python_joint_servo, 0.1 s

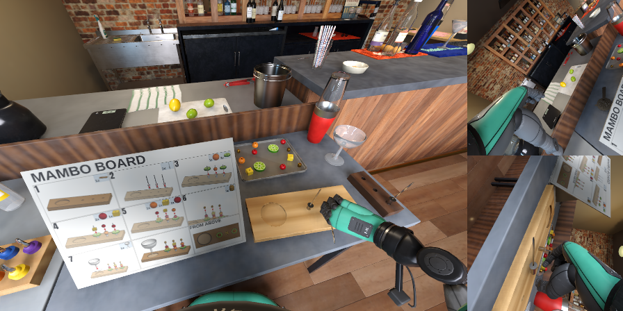R joints -40 12 26 139 66 -50 -112, 346 -294 59, 78 -24 -58, 29 96 -1, 15, tips 15 26 124, 15 67 125, 6 44 75, -10 41 66, -21 39 59. L joints 84 121 -39 123 115 -66 -7, 320 422 454, 35 10 -93, -91 28 -31, 96, tips 15 12 123, 21 -106 124, 4 -106 125, -13 -107 122, -28 -104 102. Torso joints 333. Base. Head 0 42. Camera 103 0 513, 71 0 -70, 0 -100 0
right.servo_j([-0.704, 0.209, 0.458, 2.425, 1.149, -0.873, -1.958])
right.gripper.move(0.015)
right.move_thumb(0.015, 0.026, 0.124)
right.move_index(0.015, 0.067, 0.125)
right.move_middle(0.006, 0.044, 0.075)
right.move_ring(-0.010, 0.041, 0.066)
right.move_little(-0.021, 0.039, 0.059)
left.servo_j([1.460, 2.117, -0.682, 2.142, 2.006, -1.160, -0.121])
left.gripper.move(0.096)
left.move_thumb(0.015, 0.012, 0.123)
left.move_index(0.021, -0.106, 0.124)
left.move_middle(0.004, -0.106, 0.125)
left.move_ring(-0.013, -0.107, 0.122)
left.move_little(-0.028, -0.104, 0.102)
torso.move(0.333)
base.move(0.000, 0.000, 0.000)
head.move(-0.001, 0.732)

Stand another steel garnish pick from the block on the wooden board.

right.servo_j([-0.718, 0.197, 0.449, 2.420, 1.158, -0.847, -1.999])
right.move_index(0.015, 0.068, 0.125)
right.move_middle(0.006, 0.044, 0.074)
left.servo_j([1.461, 2.118, -0.682, 2.142, 2.007, -1.160, -0.122])
head.move(-0.004, 0.730)
